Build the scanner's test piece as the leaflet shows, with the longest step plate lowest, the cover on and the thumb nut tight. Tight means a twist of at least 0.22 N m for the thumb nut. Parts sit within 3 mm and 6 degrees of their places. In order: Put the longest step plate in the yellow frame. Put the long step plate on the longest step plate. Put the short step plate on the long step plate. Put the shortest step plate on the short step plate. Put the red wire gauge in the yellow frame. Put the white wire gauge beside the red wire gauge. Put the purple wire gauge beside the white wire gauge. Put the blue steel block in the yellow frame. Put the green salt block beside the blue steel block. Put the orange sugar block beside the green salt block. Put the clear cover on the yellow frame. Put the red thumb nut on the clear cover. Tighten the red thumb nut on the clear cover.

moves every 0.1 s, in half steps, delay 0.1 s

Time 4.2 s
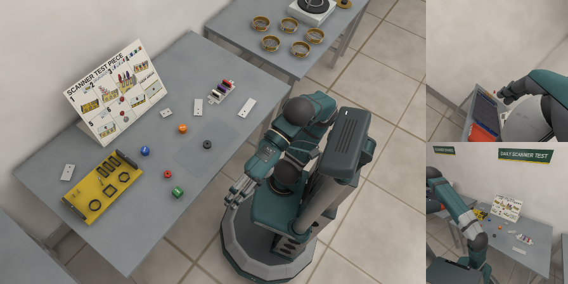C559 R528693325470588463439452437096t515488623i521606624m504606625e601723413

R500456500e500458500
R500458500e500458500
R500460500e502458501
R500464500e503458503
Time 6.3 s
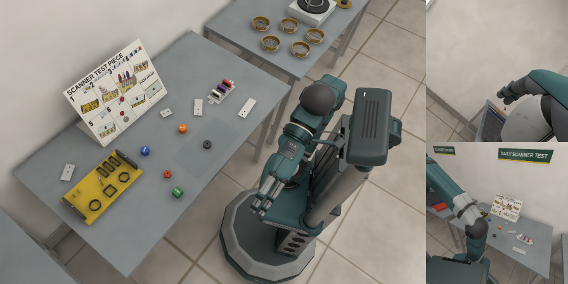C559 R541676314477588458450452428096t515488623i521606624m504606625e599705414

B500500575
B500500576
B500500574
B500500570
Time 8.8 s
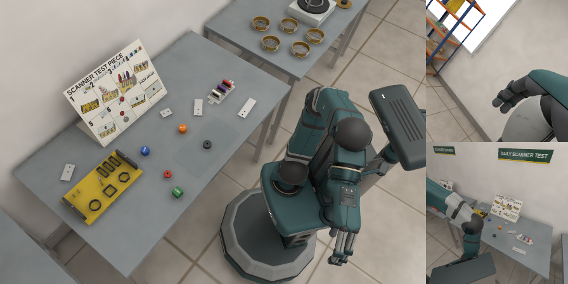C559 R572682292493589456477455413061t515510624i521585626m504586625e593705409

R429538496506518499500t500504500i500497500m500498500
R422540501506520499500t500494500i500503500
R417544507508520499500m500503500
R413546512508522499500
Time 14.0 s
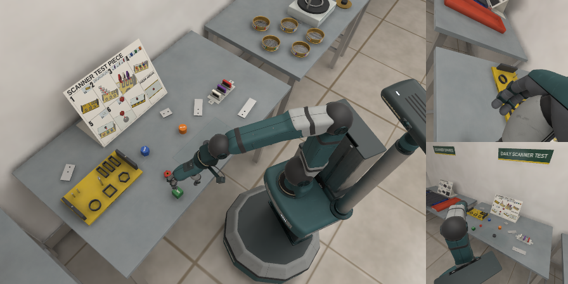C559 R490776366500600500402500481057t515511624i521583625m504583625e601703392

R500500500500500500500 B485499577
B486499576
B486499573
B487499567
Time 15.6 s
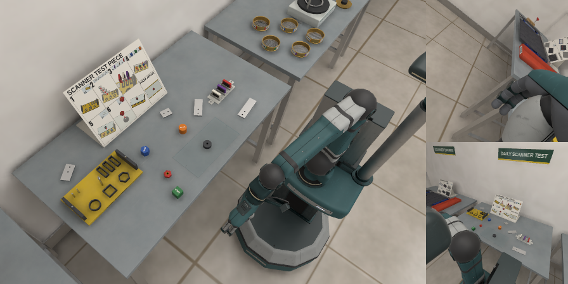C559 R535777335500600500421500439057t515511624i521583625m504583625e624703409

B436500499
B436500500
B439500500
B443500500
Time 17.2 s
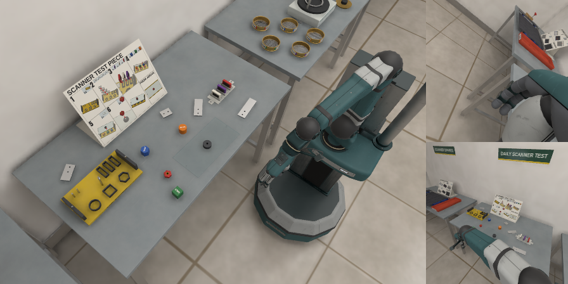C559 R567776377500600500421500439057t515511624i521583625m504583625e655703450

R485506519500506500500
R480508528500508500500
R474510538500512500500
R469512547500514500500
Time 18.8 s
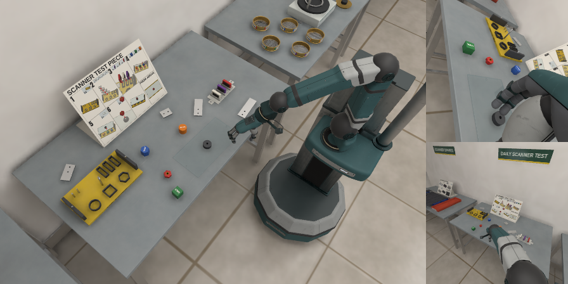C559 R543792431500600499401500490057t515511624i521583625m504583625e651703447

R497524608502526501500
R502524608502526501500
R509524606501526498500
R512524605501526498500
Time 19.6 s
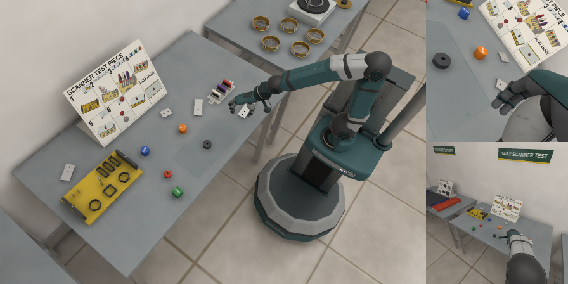C559 R545803473500600499404500528057t515511624i521583625m504583625e646703449

R532532588503522500500
R534538572501520498500
R530538558500516500500
R528536548502512501500
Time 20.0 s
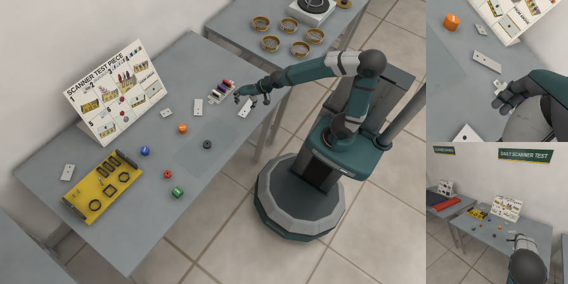C559 R551810490500600499410501543057t515511624i521583625m504583625e642704451

R524530537503510500500
R520524529501508498500
R515518523500506500500
R510512516500504500500
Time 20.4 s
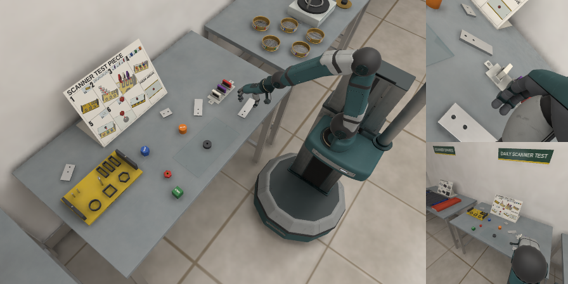C559 R556817498500600500413500550057t515511624i521583625m504583625e639704454

R505508509
hold
hold
hold
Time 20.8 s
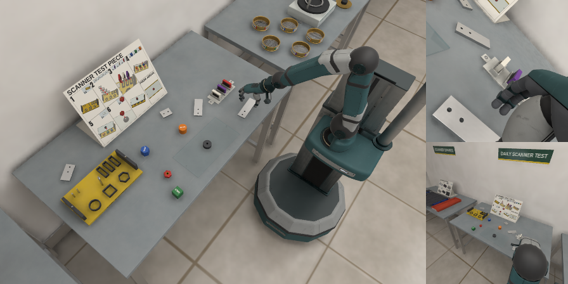C559 R557819500500600500414500552057t515511624i521583625m504583625e638705455

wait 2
R500502500
R500506500
R498510499
R498510499
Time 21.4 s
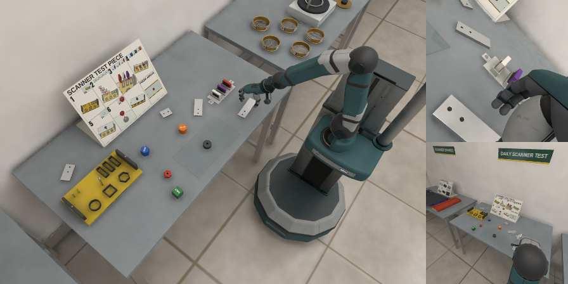C559 R557820500500600500414500552057t515511624i521583625m504583625e637705456

R500510500
R500512500
R498512499
R498512499
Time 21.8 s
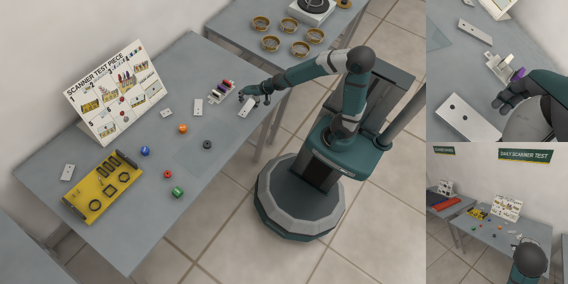C559 R557822500500600500414500552057t515511624i521583625m504583625e635705457

R498510499
R500510500
R500512500
R500512500
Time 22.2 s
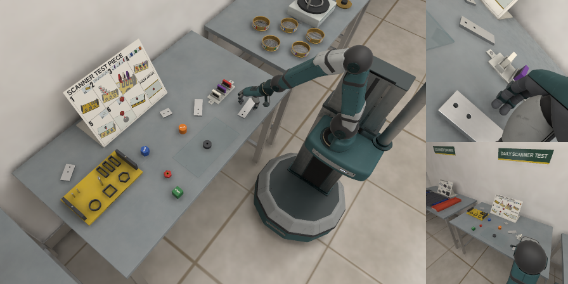C559 R557824500500600500414500552057t515511624i521583625m504583625e634706458

R500510500
R500508500
R500506500
R500504500
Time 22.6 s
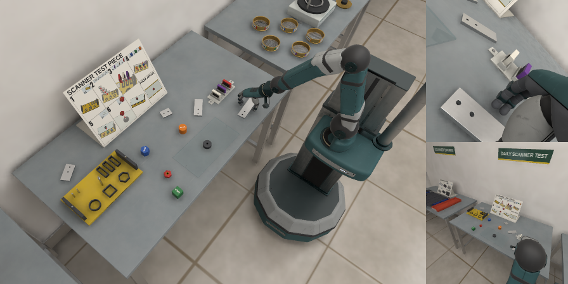C559 R557826500500600500414500552057t515511624i521583625m504583625e632706459

R500504500
hold
R500502500
R500502500
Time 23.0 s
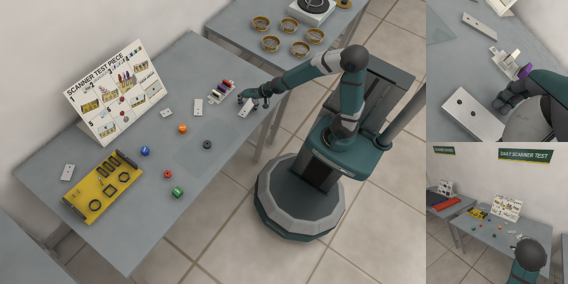C559 R557827500500600500414500552057t515511624i521583625m504583625e631706459

R500504500
hold
R500502500
R500502500
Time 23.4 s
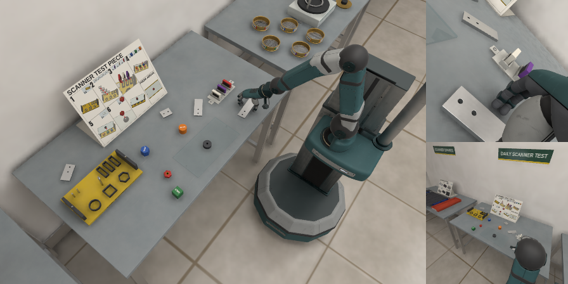C559 R557828500500600500414500552057t515511624i521583625m504583625e631707460

R500504500
hold
R500500500
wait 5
Rt500504500i500497500m500496500
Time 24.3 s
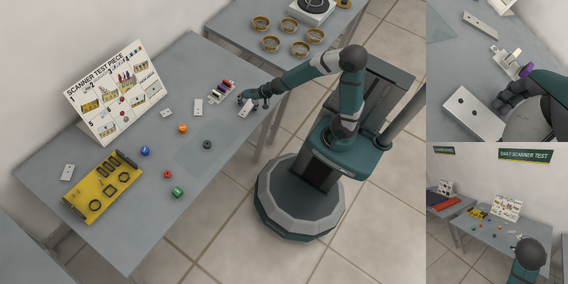C559 R557828500500600500414500552057t515511624i521583625m504583625e630707460

Rt500506500i500495500m500495500
Rm500495500
Rt500504500i500495500m500495500
Rt500504500i500495500m500495500
Ri500495500m500495500
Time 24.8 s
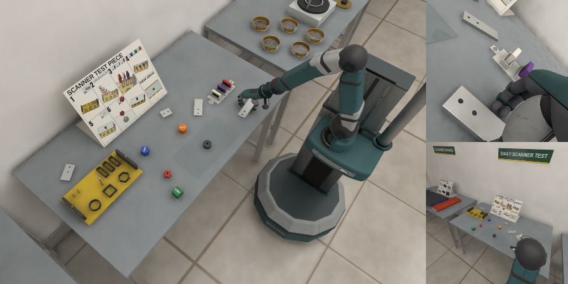C559 R557828500500600500414500552046t515517624i521578625m504578625e630707460

Rt500504500i500495500m500495500
Rt500504500i500495500m500495500
Ri500495500m500499500
Rt500499500i500497500m500501500
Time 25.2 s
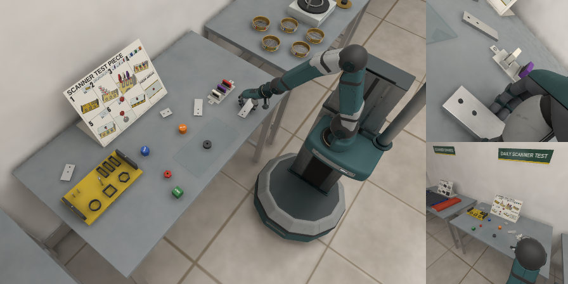C559 R556828500500600500414500552038t516520625i521572626m504572626e630707460

Rt500505499i500497499m500498499
Rt500511498i500493498m500495499
Rt501517496i500490497m500494498
Rt501516497
R500498500t501516497i499490498m500494499
R499496502
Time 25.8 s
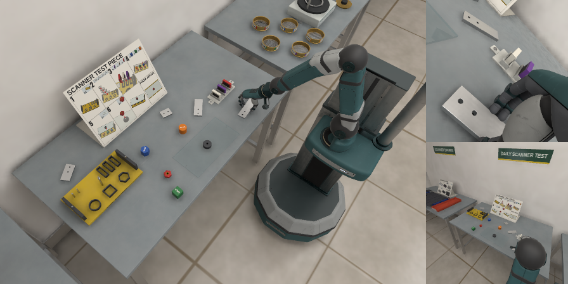C559 R557828500500600500414500552035t515521624i521571625m504571625e630707460

R500494500
R500492500i500490498
R501492498t501512497i500490498m500494498
R500488500t501513497i500490498
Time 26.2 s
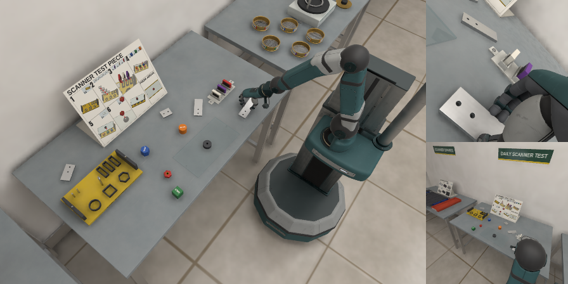C559 R557827500500600500414501552028t515525624i521568625m504569625e631706459

R500484500
R500480500t502515496m500496499
R500478500
R500478500
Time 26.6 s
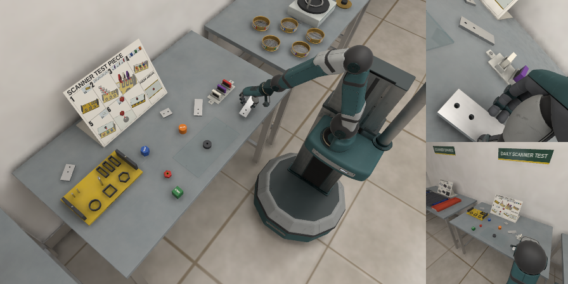C559 R557823500500600500414500552028t515525624i521567625m504568624e634706458

R498480499
R498482499
R500486500
R500488500
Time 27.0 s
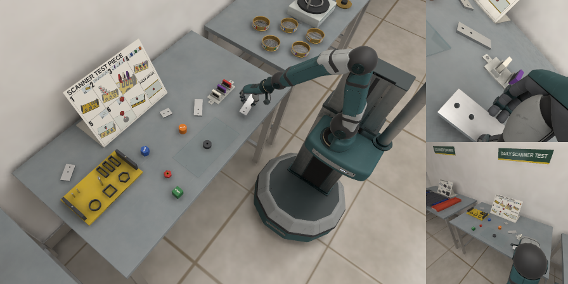C559 R556819500500600500414500552028t515525624i521567625m504568625e637705456

hold
R500498500
hold
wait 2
R500504500
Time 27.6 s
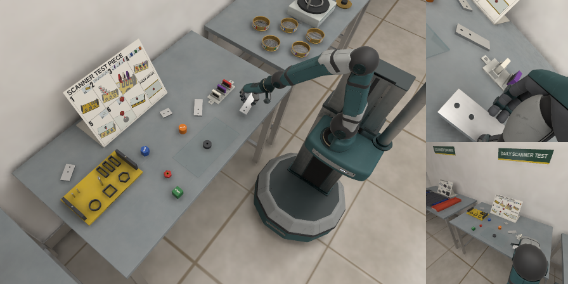C559 R556818500500600500414500552028t515525624i521567625m504568625e638705455

R500508500
R500510500
R500510500
R500510500
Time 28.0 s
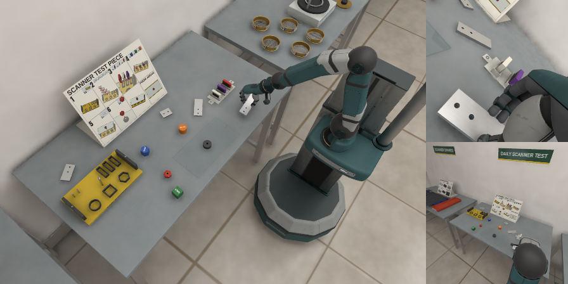C559 R556820500500600500414500552028t515525624i521567625m504568625e637705456

R500512500
R500512500
R500510500
R499510502
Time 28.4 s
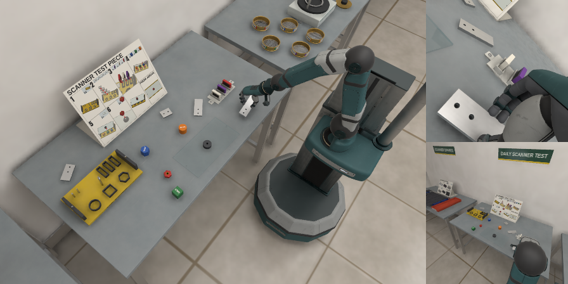C559 R556823500500600500414500552028t515525624i521567625m504568625e635705457

R499510502
R500510500i500493498m500495499
R501508498t500504500m500496500
R500498500t498492504i500503503m500498502
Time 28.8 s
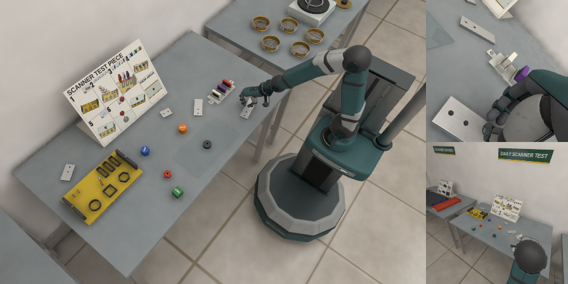C559 R556825500500600500414500552006t517539620i521558623m504563623e633706458

Rt498493504i500504503m500498502
Rt498496503i500502502m500497501
Rt499502501i500496500m500495500
Rt500504500i500495500m500495500
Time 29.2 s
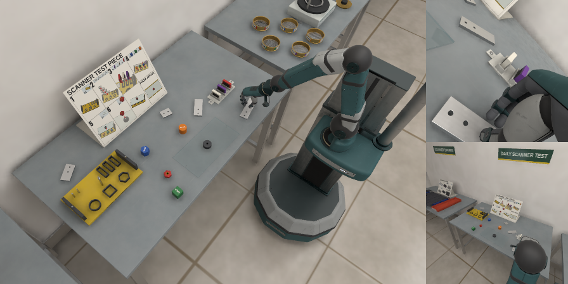C559 R556824500500600500414500552012t515534624i521560625m504560625e633706458

Rt500505500i500495500m500495500
Rt500505500i500495500m500495500
Ri500495500m500495500
Rt500499501i501502502m500495498
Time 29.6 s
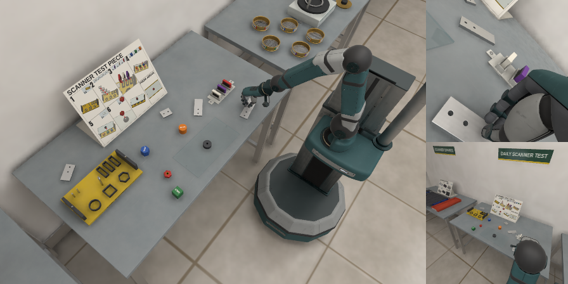C559 R556824500500600500414500552000t515539624i521554626m504554625e633706458

Rt500483503i500520504m501489488
Rt500470503i498534503m502486469
Rt501462500i495543497m502491460
Rt501466497i496529496m501502463
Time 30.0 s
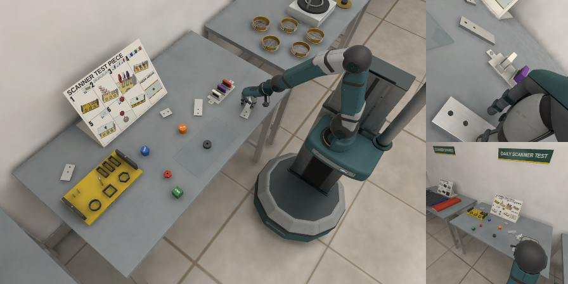C559 R556824500500600500414500552024t515520628i520578629m506539604e633706458

Rt500474495i496519496
Ri498512496
Rm500501498
hold
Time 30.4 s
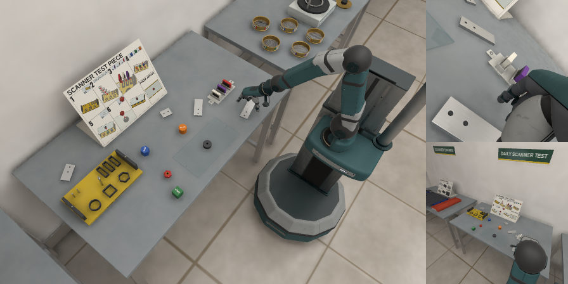C559 R556824500500600500414500552068t515490623i516601625m506543575e633706458

Rt500499500
hold
hold
hold
hold
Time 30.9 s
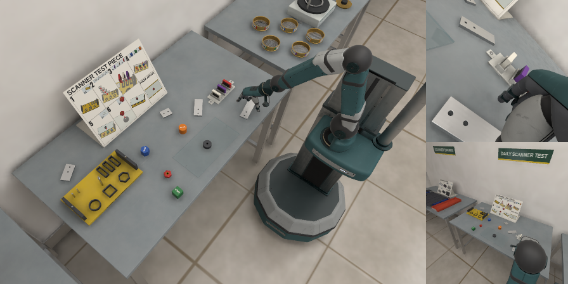C559 R556824500500600500414500552069t515488623i516601625m506543575e633706458

hold
B497500500
B486500500
B474500500
B469500500
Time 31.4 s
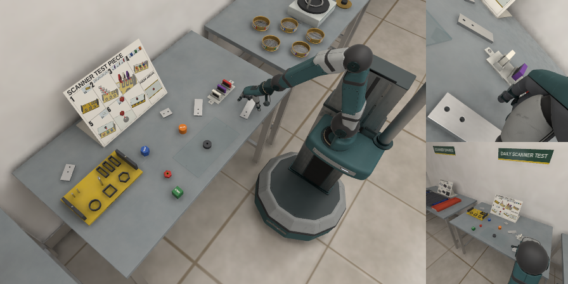C559 R558824503500600500414500552069t515488623i516601625m506543575e634706460

B477500500
hold
hold
hold
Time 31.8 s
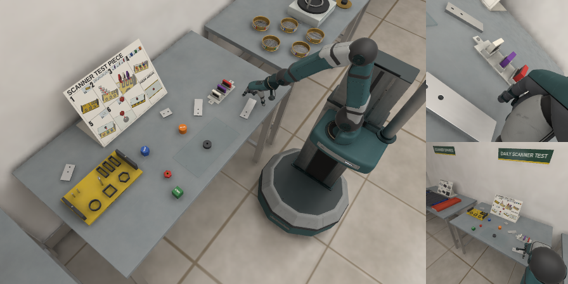C559 R563824509500600500414500552069t515488623i516601625m506543575e640706467

hold
hold
hold
hold
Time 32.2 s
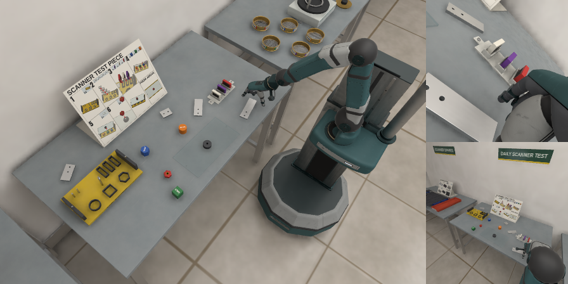C559 R563824509500600500414500552069t515488623i516601625m506543575e640706467

hold
R495500493500498500500t500515501i500491500
R491502485500496500500t500516501i499489500
R488502480500494500500t500514499
R486502473500492500500t500509494i500491490
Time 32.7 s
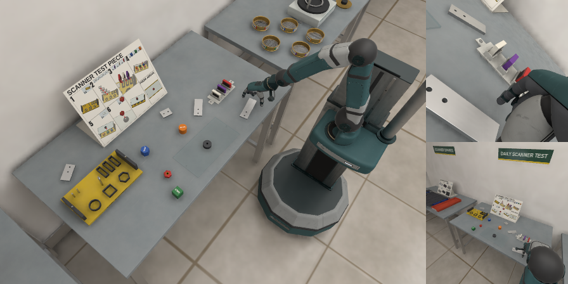C559 R562824508500600500414500550054t515499625i515593626m506543575e640706467

R483500470500490500500t500511486i500489483
R484502469500492500500t501511489i500492491m500500499
R487502474500494500500t500505498i500497500m500500498
R489500478500494500500t500501495i501499495m500500499
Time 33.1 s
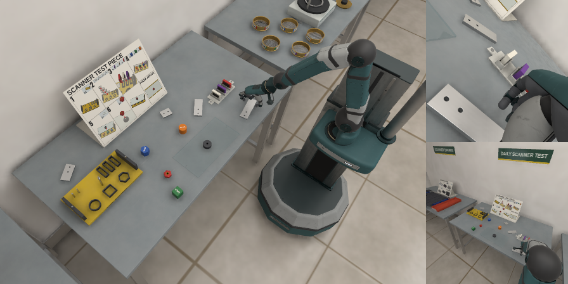C559 R559825502500600500411500545033t516513613i515580612m506543575e638706466

Rt499500495i501500494
Rt500501493m500500501
R500500497i500500498
hold
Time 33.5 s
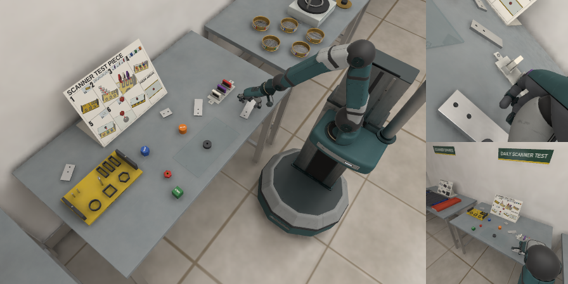C559 R558825499500600500410500543031t516515608i516580609m506543574e638706466

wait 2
R500502500
R500508500
R500510500
R500512500
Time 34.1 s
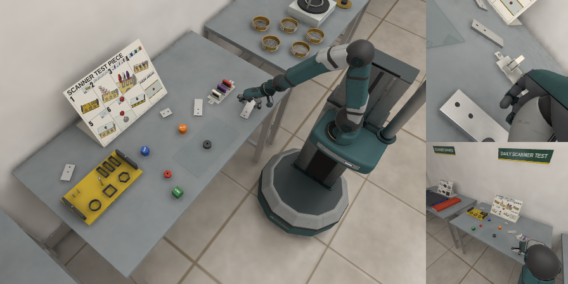C559 R558826499500600500410500543030t516516607i516578608m506543574e638706466

R503512500
R503512500
R500512500
R499512502
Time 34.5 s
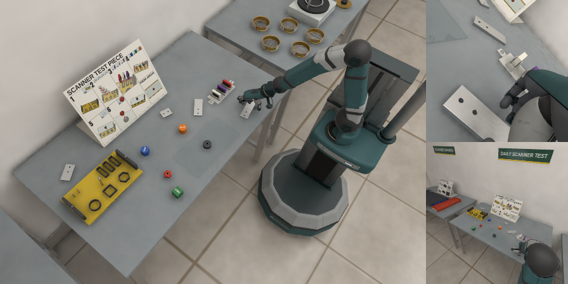C559 R558828499500600500410500543030t516516607i516578608m506543574e636707467

R499510502
R500508500
R500508500
R500506500
